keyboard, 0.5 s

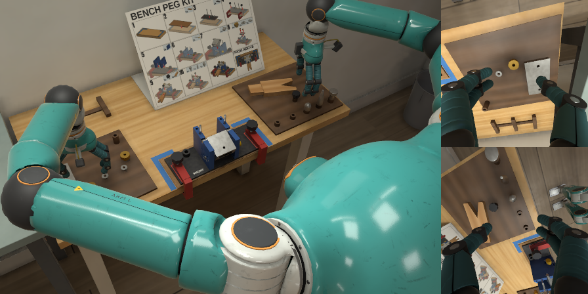R 267 792 949, 1 100 0, 17 0 -98, 76, tips 0 -47 146, 12 46 147, -12 46 147. L -312 838 647, -4 100 4, -95 -2 -30, 74, tips 0 46 145, 12 -45 147, -12 -45 147. Base. Camera 934, 2 75 66, 100 -3 0

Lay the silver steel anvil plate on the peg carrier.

L> a55 f27 s14 k2 q12 l2
